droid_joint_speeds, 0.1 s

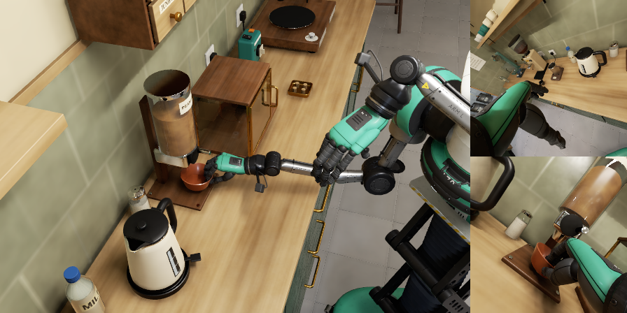R joints 11 0 32 92 -8 -23 2, 552 -510 55, 55 -36 -76, 63 -42 66, 0, tips 16 40 124, 21 53 126, 5 53 125, -12 57 121, -28 49 109. L joints 136 18 -89 85 97 -94 67, 430 -22 507, 0 0 -100, -100 0 0, 96, tips 15 12 123, 21 -106 124, 4 -106 125, -13 -107 122, -28 -104 102. Torso joints 380. Camera 876 498 1181, -28 -66 -70, -90 43 -5

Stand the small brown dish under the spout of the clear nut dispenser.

[0.12, 0.10, 0.01, -0.21, 0.02, 0.05, 0.00, 1.00, 0.000, 0.000, 0.000, 0.000, 0.000, 0.000, 0.000, 0.000, 0.000, 0.000, 0.000, 0.000, 0.000, 0.000, 0.000, 0.00, -0.01, 0.00, 0.00, 0.00, 0.00, 0.00, 0.00, 0.000, 0.000, 0.000, 0.000, 0.000, 0.000, 0.000, 0.000, 0.000, 0.000, 0.000, 0.000, 0.000, 0.000, 0.000, 0.000]
